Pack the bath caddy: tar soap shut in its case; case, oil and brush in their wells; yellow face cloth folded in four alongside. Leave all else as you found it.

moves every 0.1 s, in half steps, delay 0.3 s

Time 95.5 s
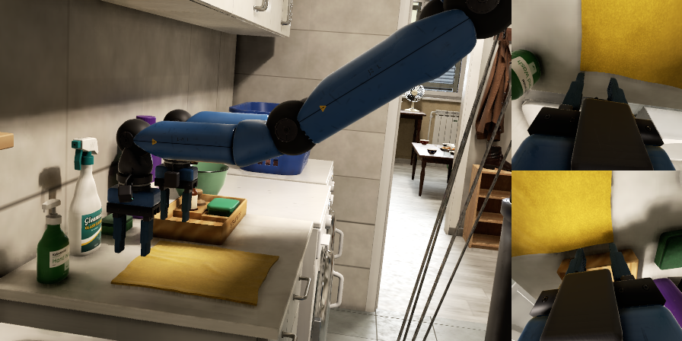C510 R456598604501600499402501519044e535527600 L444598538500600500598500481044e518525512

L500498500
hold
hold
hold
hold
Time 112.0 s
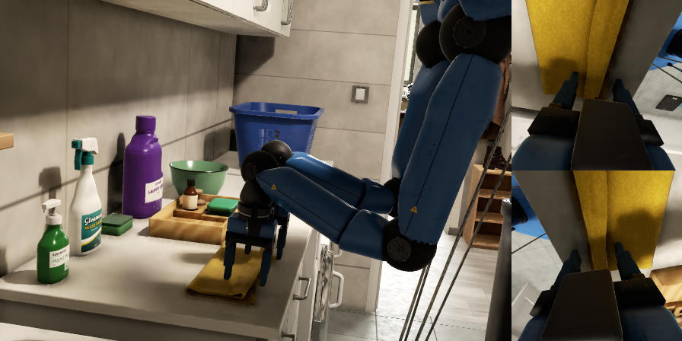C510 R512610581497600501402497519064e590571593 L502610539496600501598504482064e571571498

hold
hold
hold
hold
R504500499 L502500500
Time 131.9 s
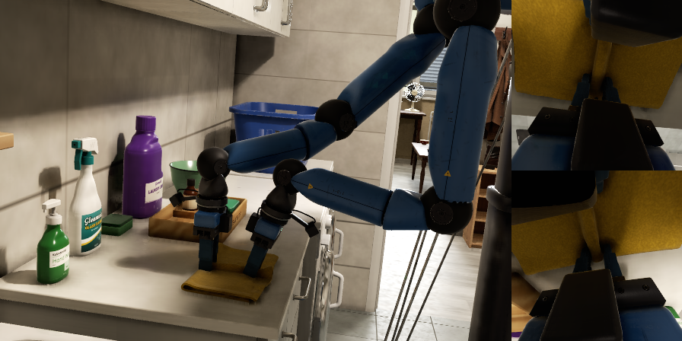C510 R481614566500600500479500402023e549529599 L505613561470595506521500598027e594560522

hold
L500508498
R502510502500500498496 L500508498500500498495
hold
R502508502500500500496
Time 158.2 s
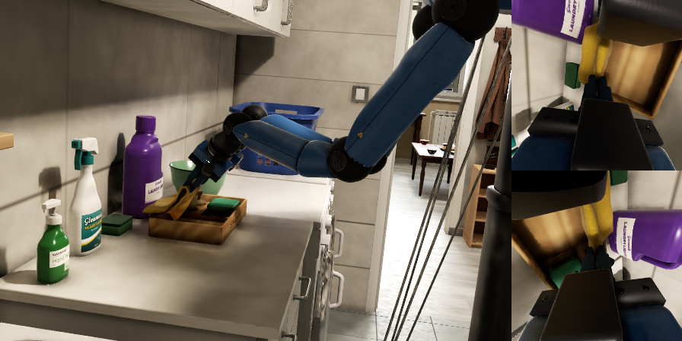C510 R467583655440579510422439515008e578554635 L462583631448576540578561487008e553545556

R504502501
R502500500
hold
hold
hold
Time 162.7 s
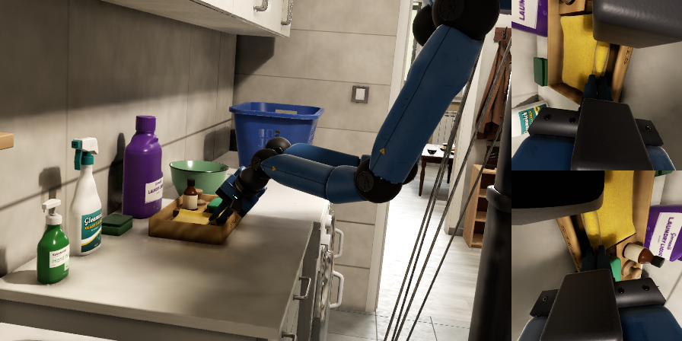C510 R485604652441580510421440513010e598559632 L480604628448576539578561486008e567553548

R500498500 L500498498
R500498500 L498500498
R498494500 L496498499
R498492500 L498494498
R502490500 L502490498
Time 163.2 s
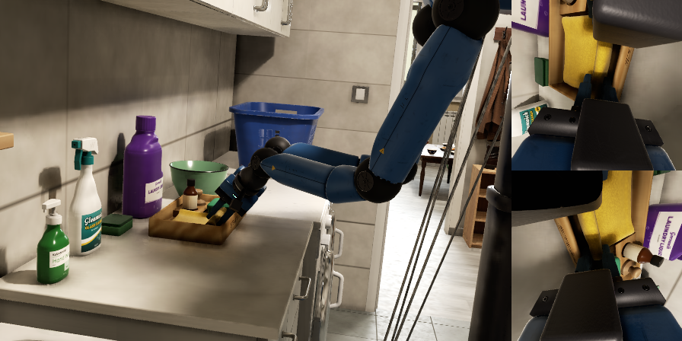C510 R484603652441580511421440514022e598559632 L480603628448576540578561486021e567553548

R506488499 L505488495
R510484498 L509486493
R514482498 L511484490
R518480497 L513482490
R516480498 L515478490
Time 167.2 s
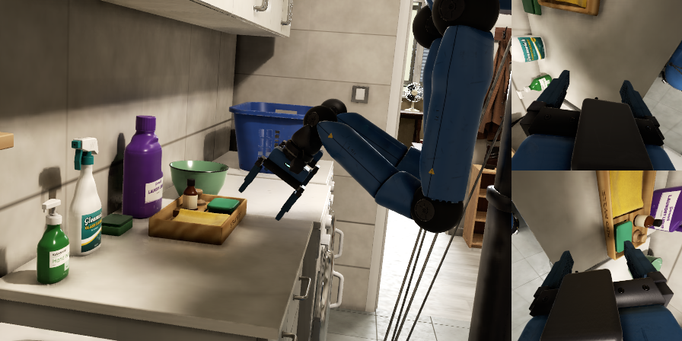C510 R523579652448585509416447515094e625559625 L508579581449585510584552484094e591560524

hold
hold
hold
hold
hold
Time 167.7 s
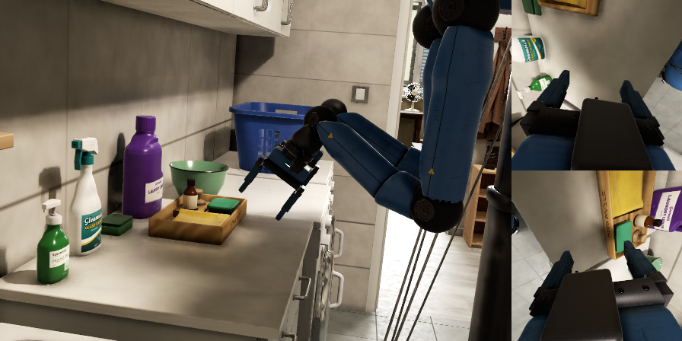C510 R523579652448585509416447515094e625559625 L508579582449585510584552484094e591560524

hold
hold
hold
hold
hold
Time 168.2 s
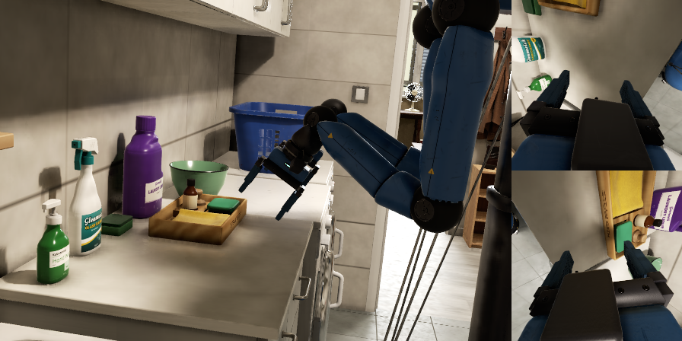C510 R523579652448585509416447515094e625559625 L508579582449585510584552484094e591560524

done
